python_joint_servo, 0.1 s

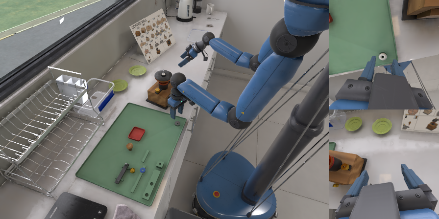R joints 6 8 95 19 -67 -29, 621 -206 1002, 61 24 -75, 36 -93 0, 94. L joints -8 2 99 0 -103 -5, 439 167 927, -2 1 -100, -22 -97 0, 46. Torso joints 822. Base. Camera 91 845 1737, 37 -59 -71, -84 -54 1
right.servo_j([0.106, 0.143, 1.664, 0.331, -1.166, -0.500])
right.gripper.move(0.094)
left.servo_j([-0.138, 0.033, 1.735, -0.005, -1.791, -0.087])
left.gripper.move(0.046)
torso.move(0.822)
base.move(0.000, 0.000, 0.000)

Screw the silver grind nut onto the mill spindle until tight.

left.servo_j([-0.131, 0.014, 1.719, 0.004, -1.749, 0.055])
